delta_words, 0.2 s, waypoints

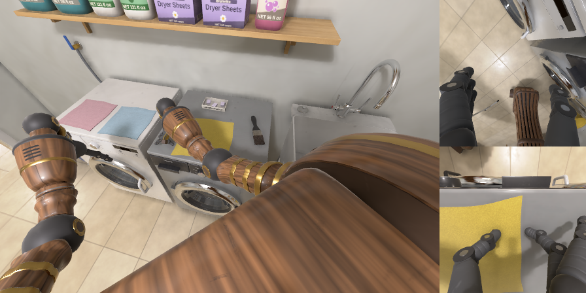R -215 658 542, 0 100 1, -99 0 17, 42, tips 0 -30 145, 23 103 129, 0 29 146, -23 103 129. L -534 585 362, 0 100 0, 86 0 51, 126, tips 0 76 145, 23 -74 147, 0 -74 147, -23 -74 147. Camera 675, 0 78 62, 100 0 0

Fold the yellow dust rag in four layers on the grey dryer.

R right 1 down 4 tipaway 0 close 8t500504500i500500501m500496500r500500501 L away 1
